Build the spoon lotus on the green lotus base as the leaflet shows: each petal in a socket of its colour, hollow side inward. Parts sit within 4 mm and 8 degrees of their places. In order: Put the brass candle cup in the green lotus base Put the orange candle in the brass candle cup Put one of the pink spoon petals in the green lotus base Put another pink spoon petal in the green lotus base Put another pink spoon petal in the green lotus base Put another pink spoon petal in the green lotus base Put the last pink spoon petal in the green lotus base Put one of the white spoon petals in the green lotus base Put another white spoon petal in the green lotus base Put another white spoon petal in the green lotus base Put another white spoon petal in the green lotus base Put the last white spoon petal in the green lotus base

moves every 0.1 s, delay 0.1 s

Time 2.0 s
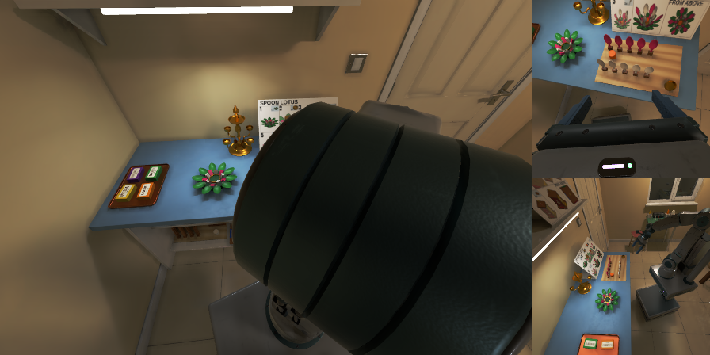C546 R542607360475581552593505537110e511521264

hold
R500498500
R500493500e500493500
R500486500e500485500
R500479500e500479500
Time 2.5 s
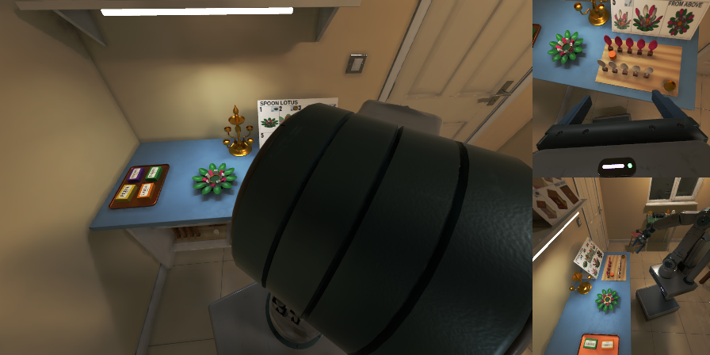C546 R542607360475581552593505537110e511522264

R500475500e499478499
R500472500e498478498
R500475500e499478499
R500478500e500478500
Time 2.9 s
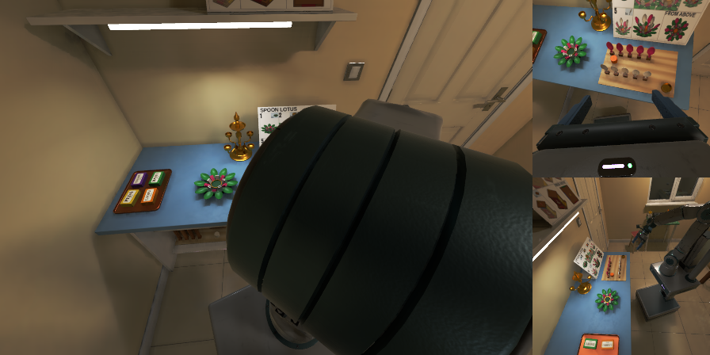C546 R542605360475581552593505537110e511523264

R500480500e501478501
R500478500e500478500
R500478500e500478500
R500478500e500478500
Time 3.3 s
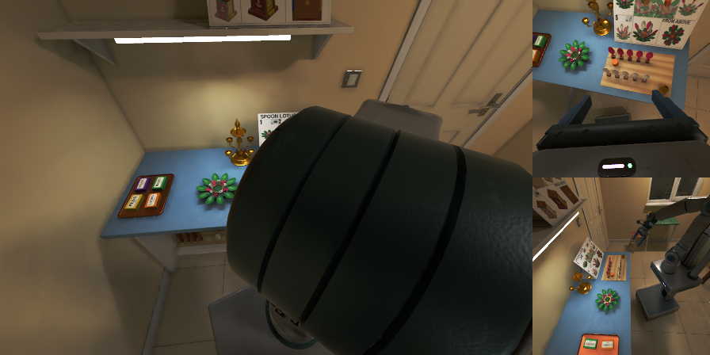C546 R542605360475581552593505537110e511523263

R500478500e501478500
R500478500e501478500
R500480500e501478501
R500485500e502478503
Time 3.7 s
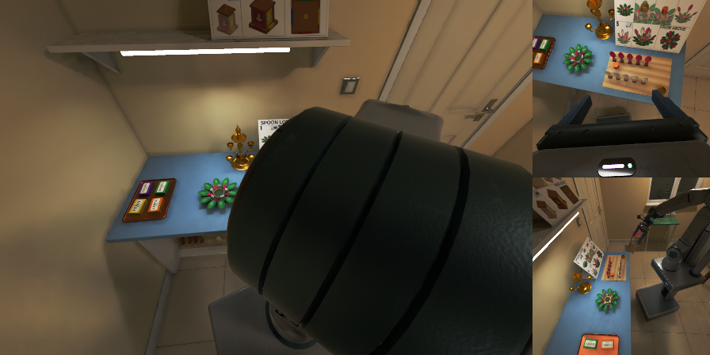C546 R542605360475581552593505537110e511523263

R500492501e502485503
hold
R500500500
hold
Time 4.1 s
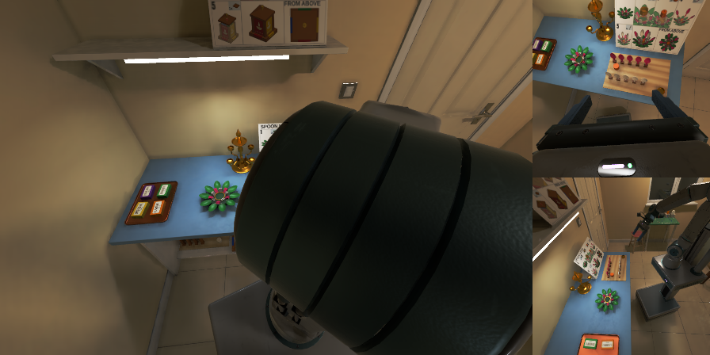C546 R542608360475581552593505537110e511521264

hold
hold
B498500504
B494500515
B487500531
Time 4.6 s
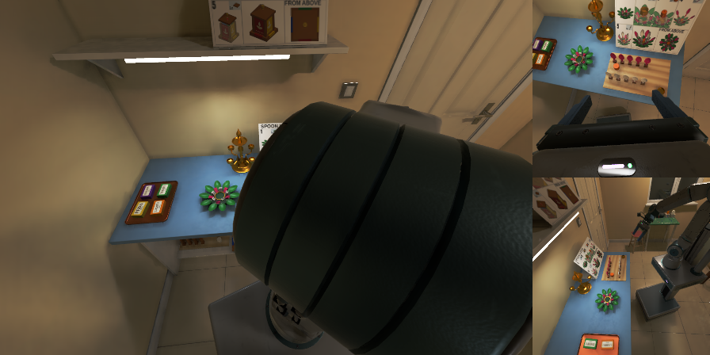C546 R542607360475581552593505537110e511521264

R500499499 B480499547
R499499499 B474499559
B471498568
B468498574
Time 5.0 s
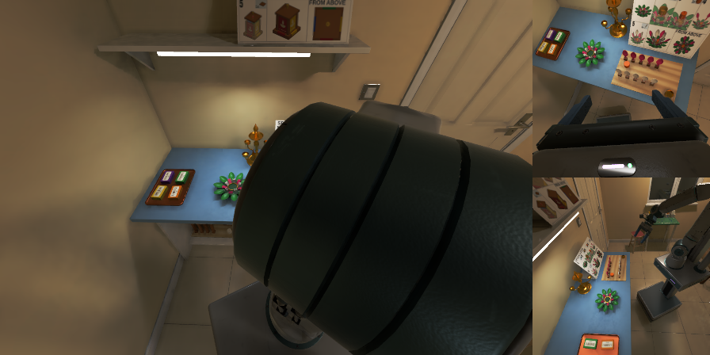C546 R542607360475581552593505537110e511521266

R500500500 B467498577
B467498576
B469498573
B472498566
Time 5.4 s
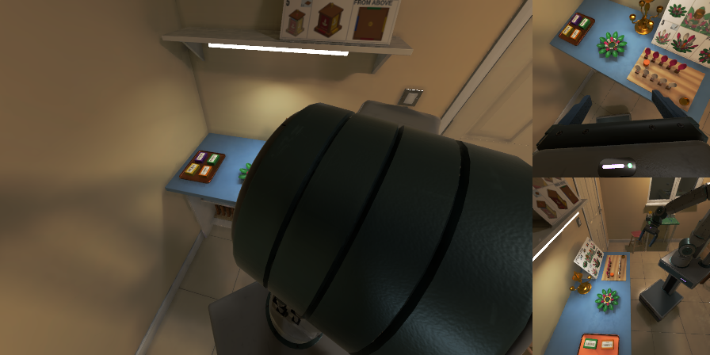C546 R542607360475581552593505537110e511521266

B476498554
B481499541
B488499525
R501500501 B496500511
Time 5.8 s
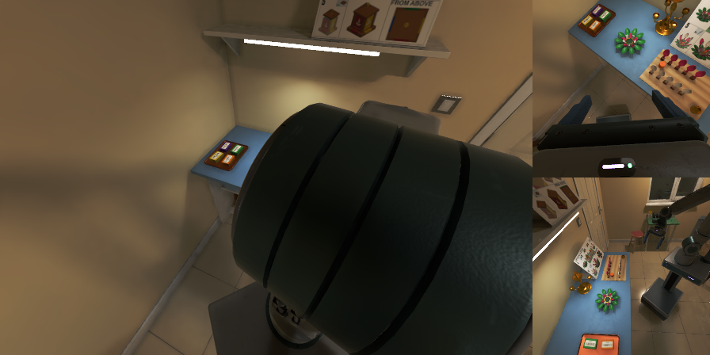C546 R542607360475581553593505537110e511521265

R501500501 B505500507
B514500516
B524500531
B534501546
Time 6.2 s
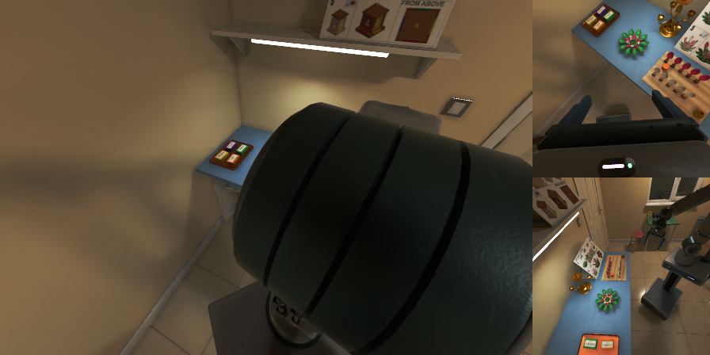C546 R542607360475581553593505537110e511522264

B543502557
R498501502 B551503566
B557503572
B561504577
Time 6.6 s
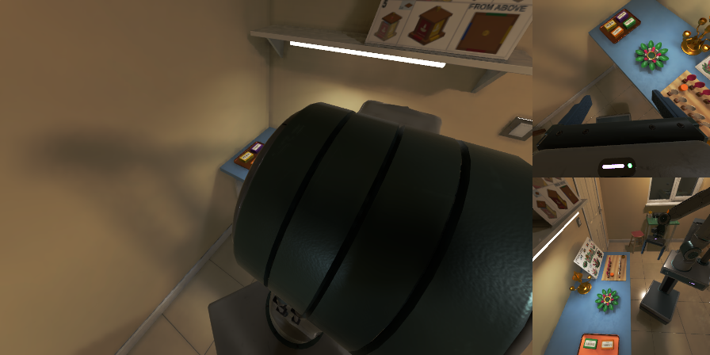C546 R542607360475581553593505537110e512521262

B564505582
B565505584
B564505581
B562505577
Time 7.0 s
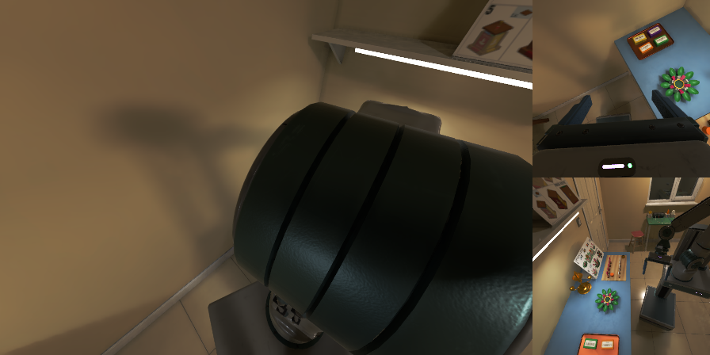C546 R542607360475581552593505537110e513521261

B558504573
B552504565
B545503555
B536502544
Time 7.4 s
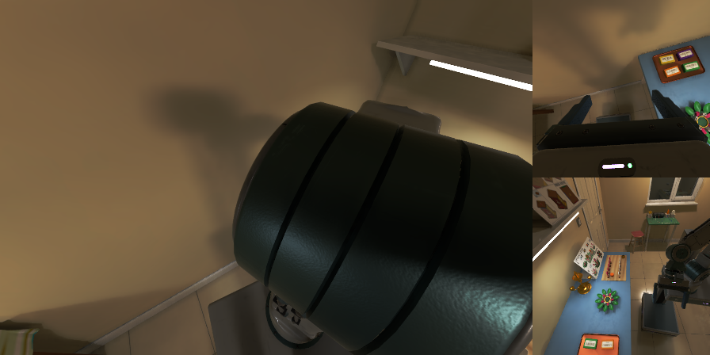C546 R542607360475581552593505537110e512521262

B527502531
R501499498 B517501520
hold
R502499499 B501501496
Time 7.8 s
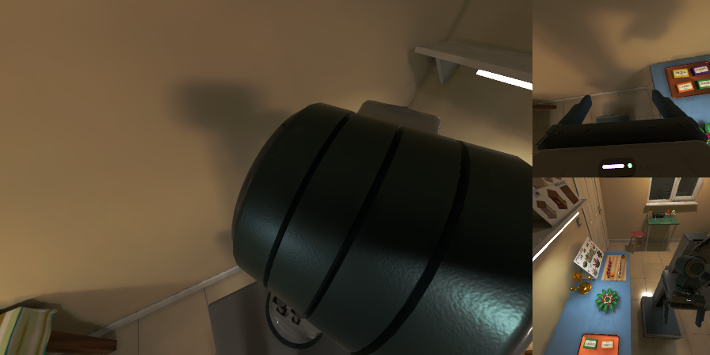C546 R542607360475581552593505537110e512522263

B500501489
B501501482
R499501501 B502501475
B502501468
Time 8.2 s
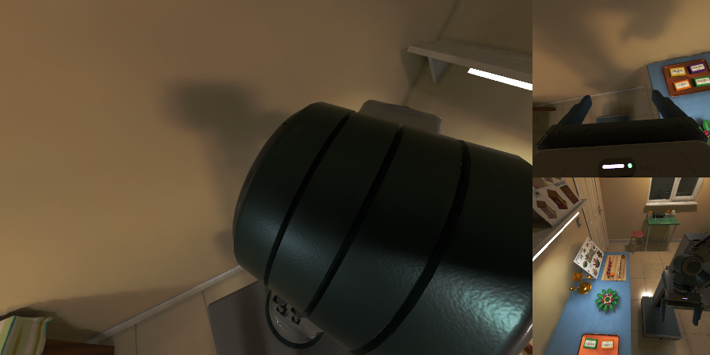C546 R542607360475581552593505537110e511521264

B503501461
R501500500 B503501454
B504501448
B504501442
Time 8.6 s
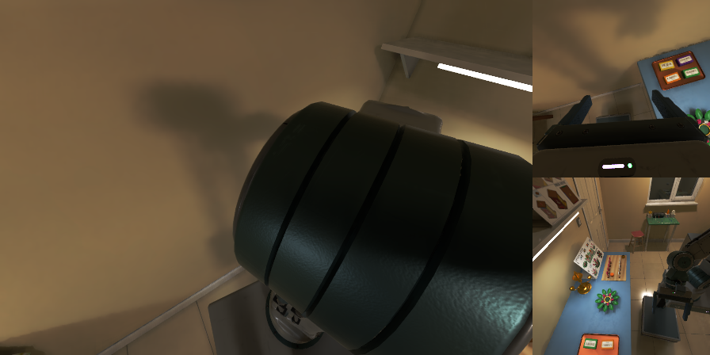C546 R542607360475581552593505537110e511521264

B505501437
B506501431
B506501427
B506501421
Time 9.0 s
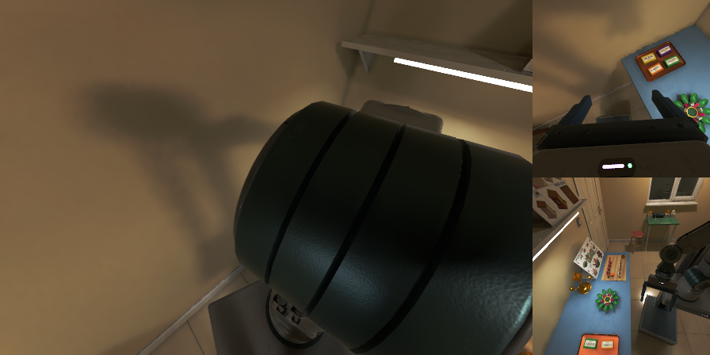C546 R542607360475581552593505537110e512521264

B506500417
B507500414
R501500500 B507500412
B508500410
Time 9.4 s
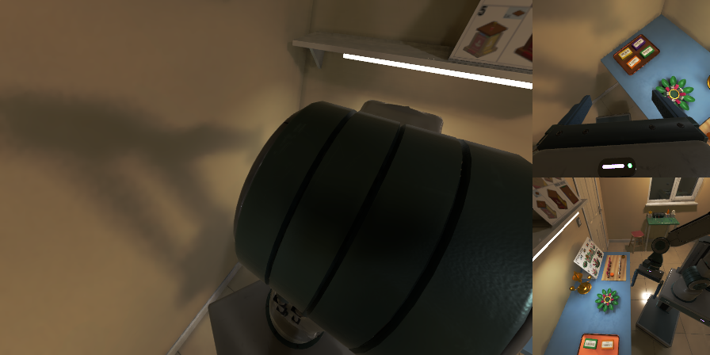C546 R542607360475581552593505537110e512521263

B508500408
B508500406
B507500405
B507500406
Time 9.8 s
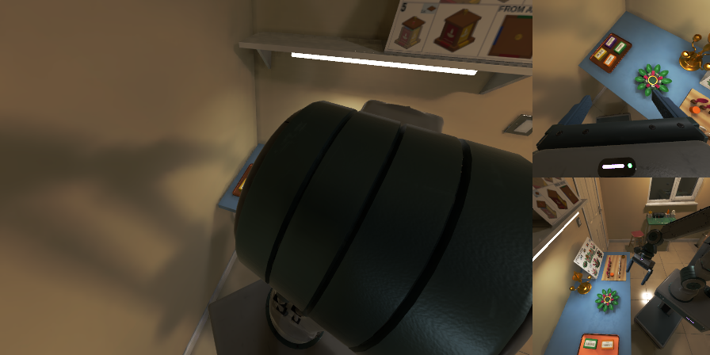C546 R543607360475581552593505537110e512521263

B507500408
B508501410
B508501412
B507501415
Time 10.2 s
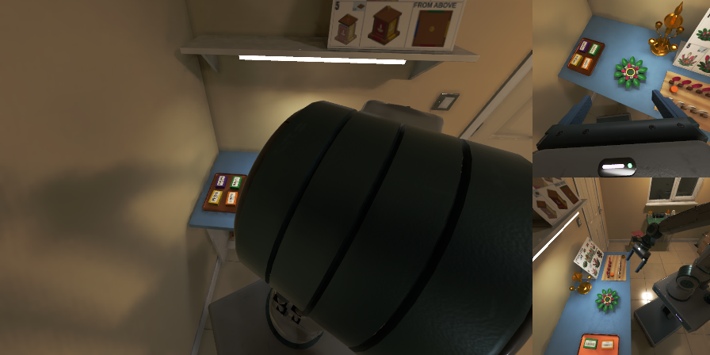C546 R543607360475581552593505537110e512521264

B507501417
B507501421
B506501426
B506501430
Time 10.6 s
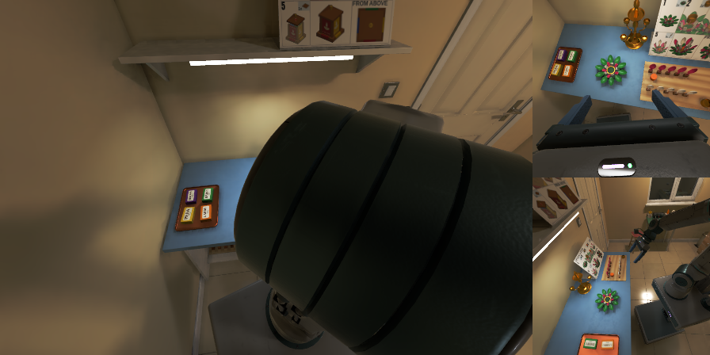C546 R543607360475581552593505537110e512521264

B506501437
R499500500 B505501443
B504501448
B504501455
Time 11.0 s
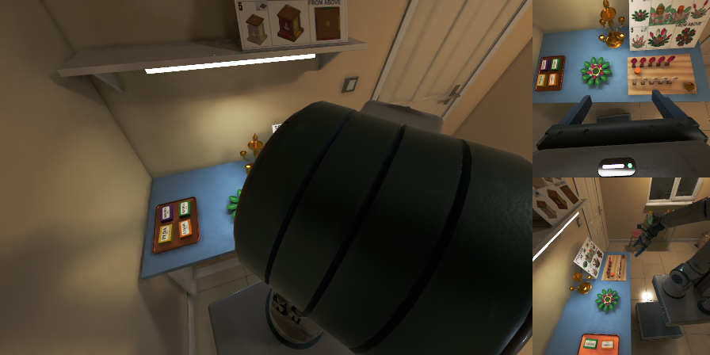C546 R542607360475581552593505537110e512521264

B504501463
B504501470
B503501477
B502502485
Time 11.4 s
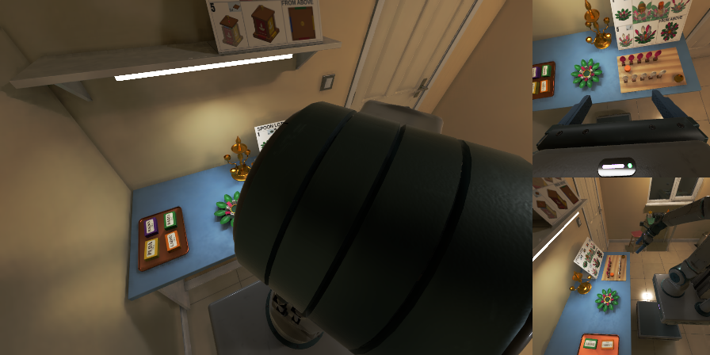C546 R542607360475581552593505537110e511521264

R499500500 B501502493
hold
hold
hold
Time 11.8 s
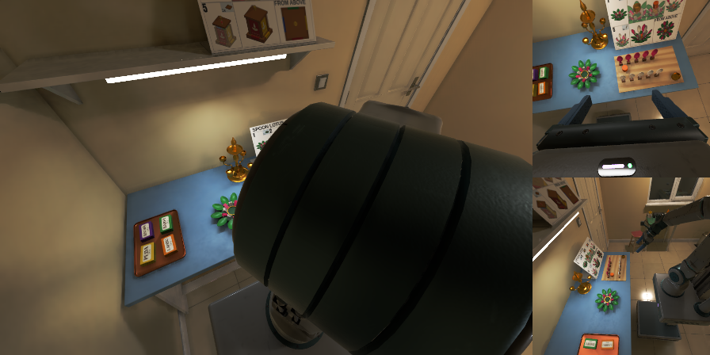C546 R542607360475581552593505537110e511521264

R501501501500500500478 B500500500
R504505506
R509511512499500500460
R517522521498500499460
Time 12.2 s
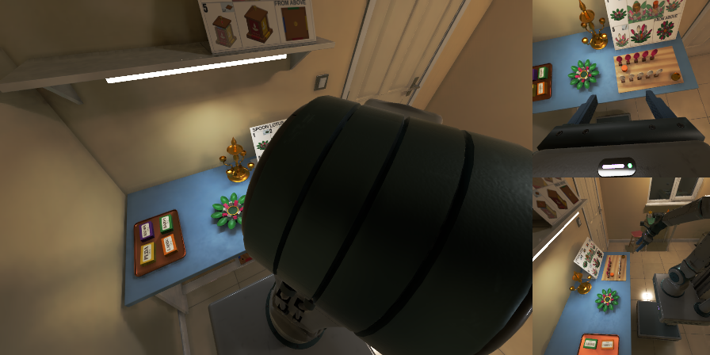C546 R543609361475581552593505537073e512521266

R524530528496501498460
R528535533493501497469
R530536535491501495500
R529539535490502494500
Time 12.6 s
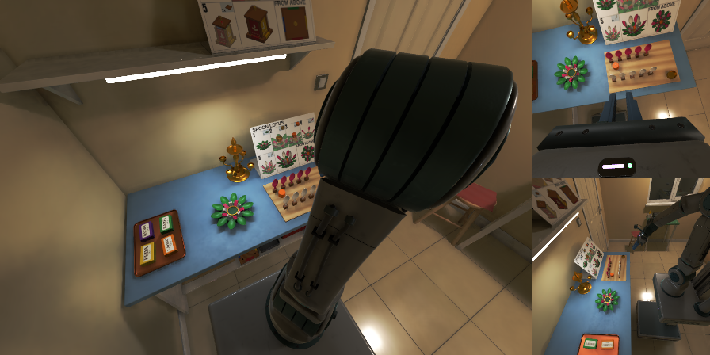C546 R553621373477586546593505536017e524520282

R528540534490502495500
R528539534490502495500
R529537534490502495500
R528536533490502494500
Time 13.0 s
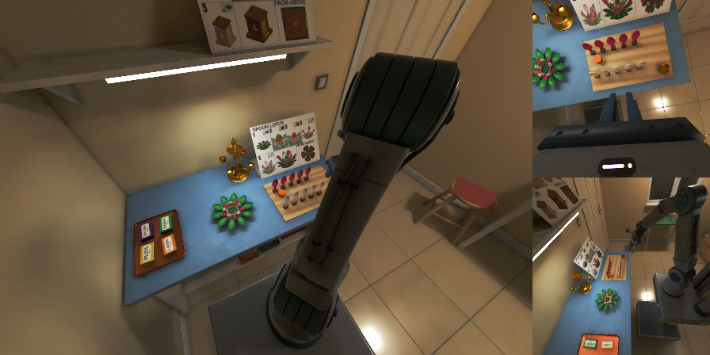C546 R564637387484593533594504533017e537526306

R528538532489502494500
R529538533489502495500
R531538534489502495500
R532537534490502495500
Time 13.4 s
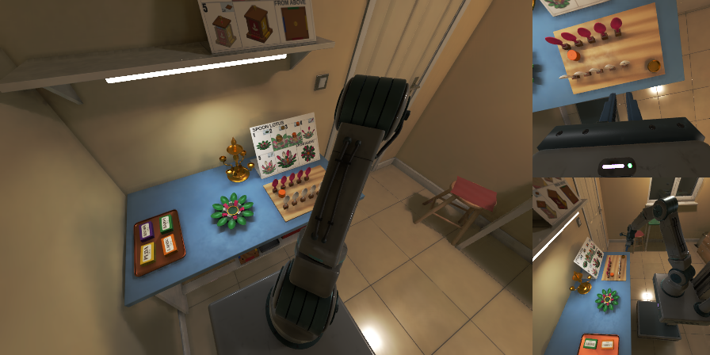C546 R576653401491598518595503530017e544539329

R531538533490502495500
R530538532491502495500
R527539530492501496500e513554537
R521539525495501497500e515550528
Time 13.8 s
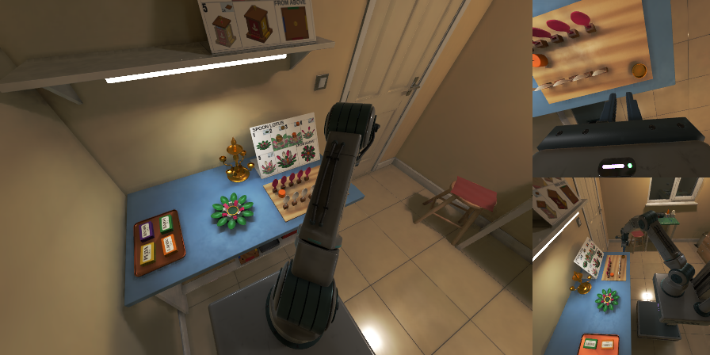C546 R589669414498600504596501528017e548559349

R516537518e514542520
R510530511499501499500
R505521505500500500500
R501512501
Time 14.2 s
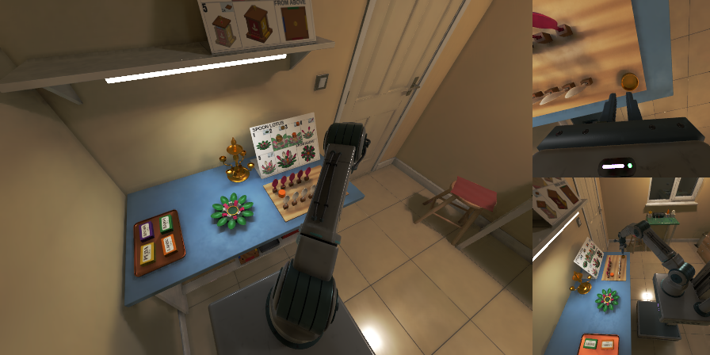C546 R594683421500600499596500527017e553577358

R501506500
hold
R499501500
R499500500
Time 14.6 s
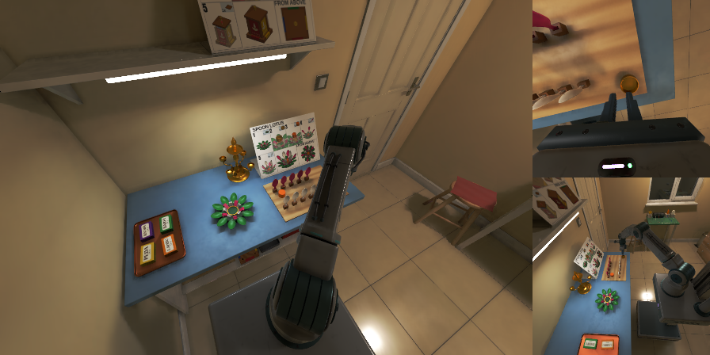C546 R595686421500600500596500527017e554580359

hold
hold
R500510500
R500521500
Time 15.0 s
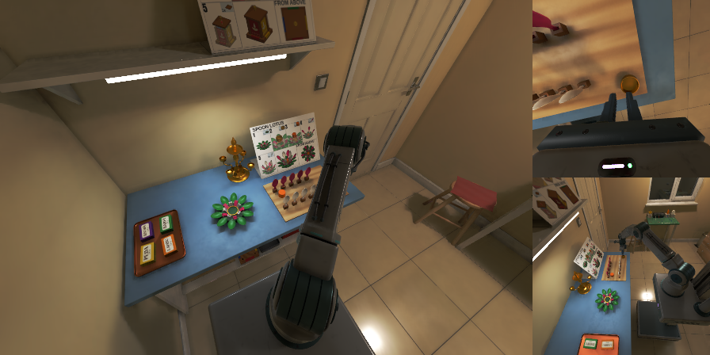C546 R595686421500600500596500527017e554579359

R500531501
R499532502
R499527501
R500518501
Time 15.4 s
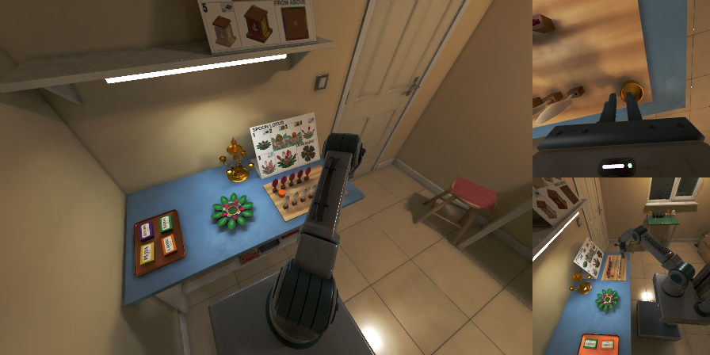C546 R594698421500600500596500527017e555587361

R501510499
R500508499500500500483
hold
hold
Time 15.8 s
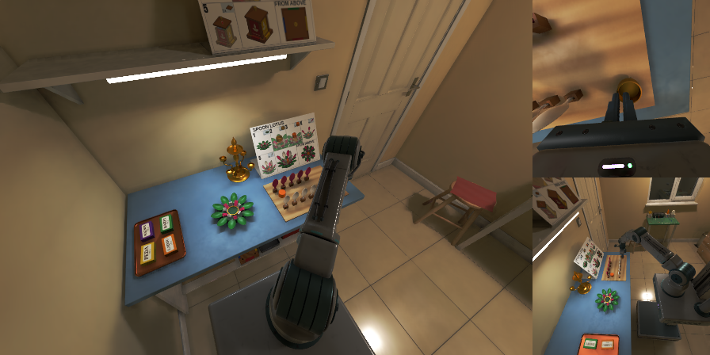C546 R595700422500600501596500527000e556590363

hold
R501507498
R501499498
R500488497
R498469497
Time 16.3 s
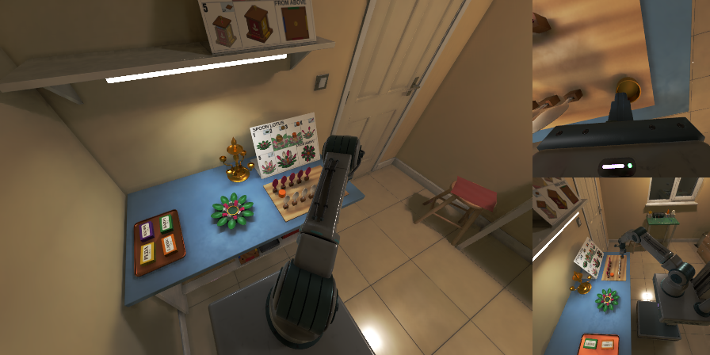C546 R594700421499600500596500527000e555589362

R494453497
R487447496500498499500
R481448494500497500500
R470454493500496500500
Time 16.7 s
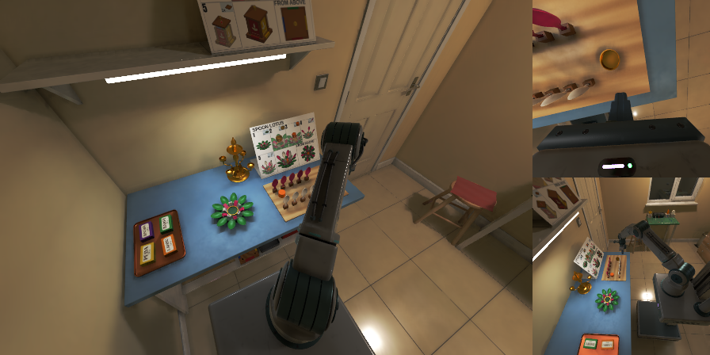C546 R591681420500600501596499529000e551576359

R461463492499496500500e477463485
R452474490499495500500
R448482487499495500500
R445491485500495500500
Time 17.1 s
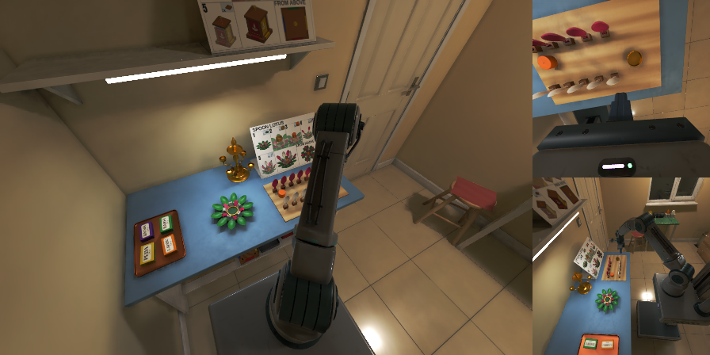C546 R574667416500600501594500535000e542560352

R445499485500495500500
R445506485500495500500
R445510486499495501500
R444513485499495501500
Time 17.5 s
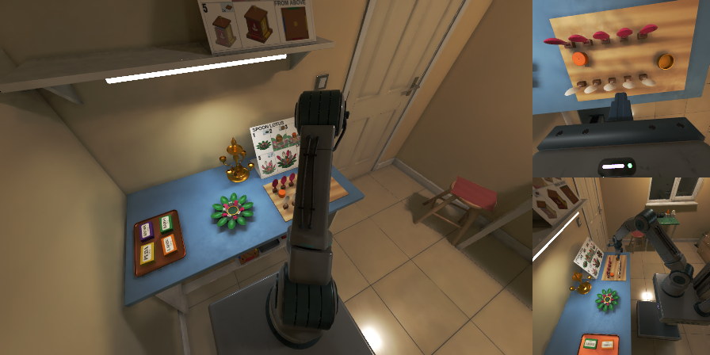C546 R551667410501600501591499541000e529551347

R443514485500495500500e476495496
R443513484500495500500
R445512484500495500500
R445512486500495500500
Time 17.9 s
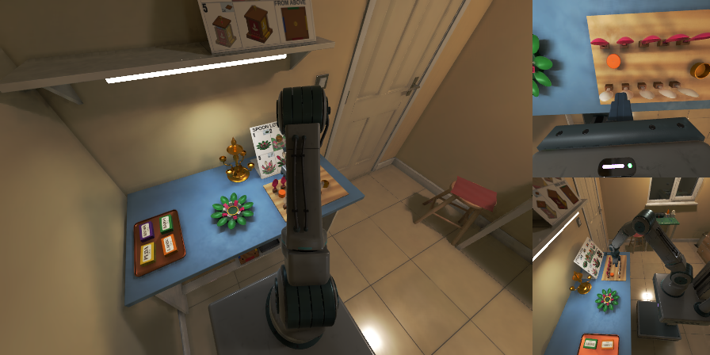C546 R528673403500600500588500548000e519549345

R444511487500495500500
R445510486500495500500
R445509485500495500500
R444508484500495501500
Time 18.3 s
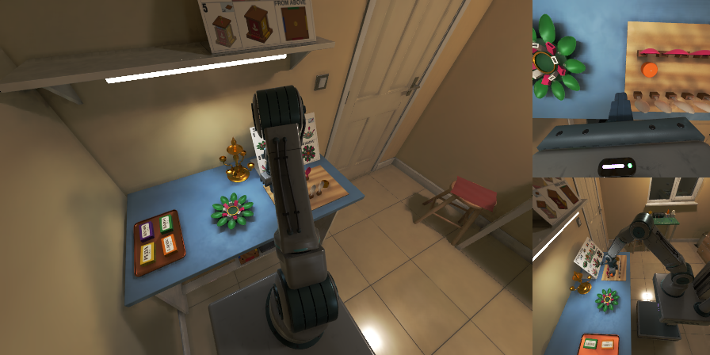C546 R505677398501600501584499554000e506549344

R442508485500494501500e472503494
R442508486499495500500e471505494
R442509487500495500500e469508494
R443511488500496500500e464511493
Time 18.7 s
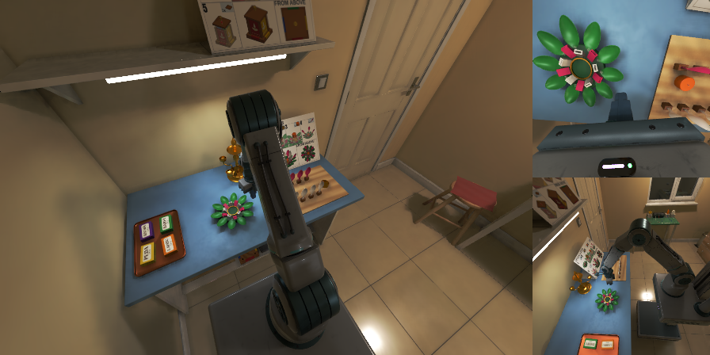C546 R481680392500600500580500560000e493550341

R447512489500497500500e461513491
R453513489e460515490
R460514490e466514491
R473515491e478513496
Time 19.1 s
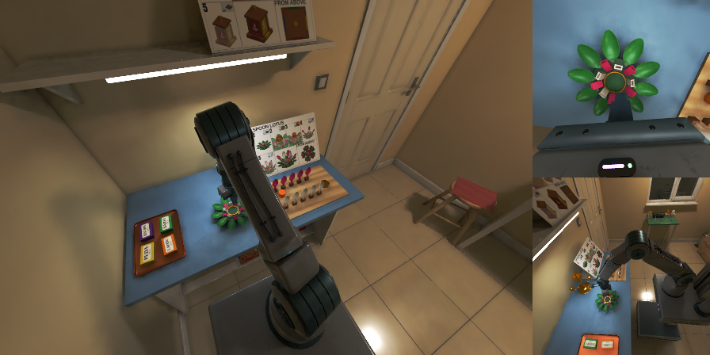C546 R461686387500600500578500563000e478555338

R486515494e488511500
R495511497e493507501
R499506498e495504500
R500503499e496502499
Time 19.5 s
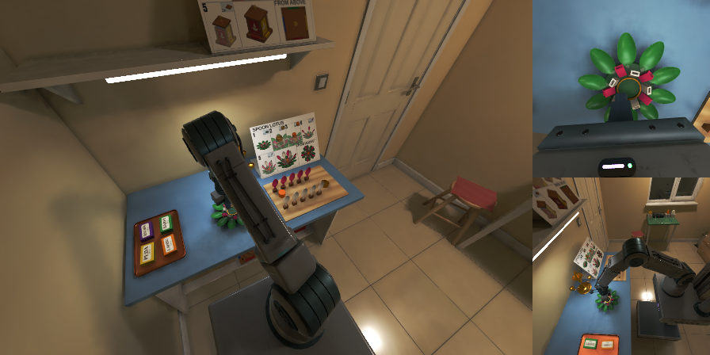C546 R455691384500600500578500563000e471560337

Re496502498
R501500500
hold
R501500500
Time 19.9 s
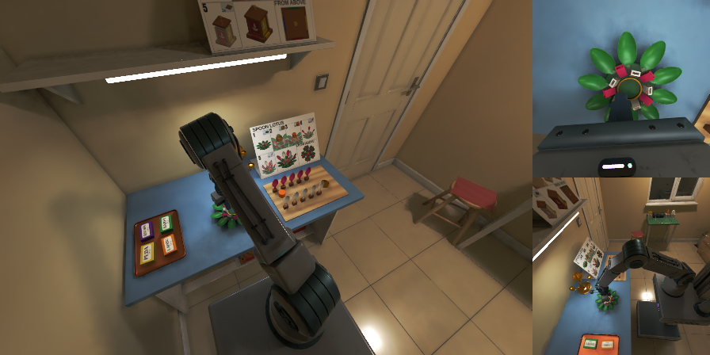C546 R455691384500600500578500563000e470560336

hold
R501500500500499500514
R509498503500499500508
R519496506500497500517
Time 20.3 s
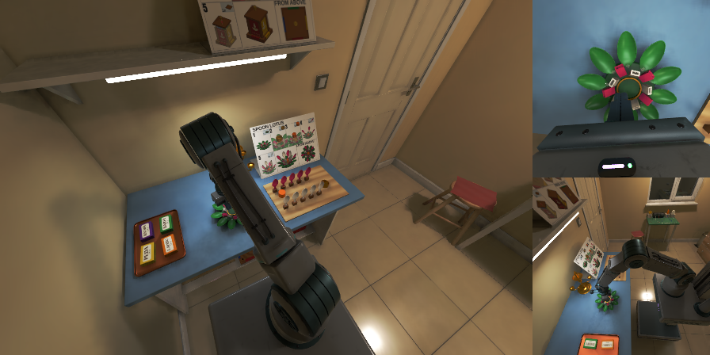C546 R455691384500600500577500564013e470560336

R533493511500491500500
R543491514500484500500
R547490515500475500500
R545490514500468500500
